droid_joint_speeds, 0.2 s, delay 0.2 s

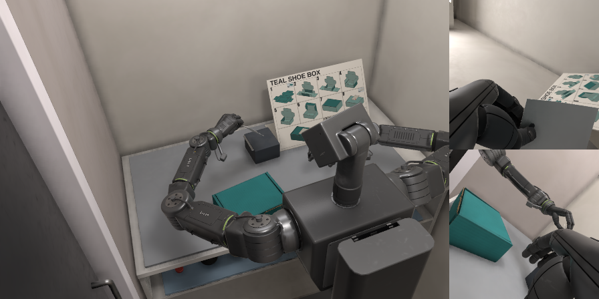R joints 55 76 -69 118 128 -30 -60, 449 -170 133, 17 43 -89, 33 83 46, 70, tips 13 -2 104, 18 81 106, 3 81 105, -11 81 102, -23 82 89. L joints 69 37 -72 73 -12 30 68, 671 56 223, 53 -65 -55, -6 61 -79, 0, tips 13 -36 103, 17 -46 104, 4 -42 105, -11 -40 101, -23 -42 92. Torso joints 729. Base. Camera -497 432 1203, 72 -19 -67, -33 -94 -9

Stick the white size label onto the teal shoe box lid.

[0.01, -0.01, 0.00, -0.01, -0.01, -0.01, 0.01, 0.13, 0.000, 0.000, 0.000, 0.000, 0.000, 0.000, 0.000, 0.000, 0.000, 0.000, 0.000, 0.000, 0.000, 0.000, 0.000, 0.00, -0.01, 0.00, -0.03, 0.00, 0.02, 0.00, 1.00, 0.000, 0.000, 0.000, 0.000, 0.000, 0.000, 0.000, 0.000, 0.000, 0.000, 0.000, 0.000, 0.000, 0.000, 0.000, 0.000, -0.164, -0.121, 0.55]
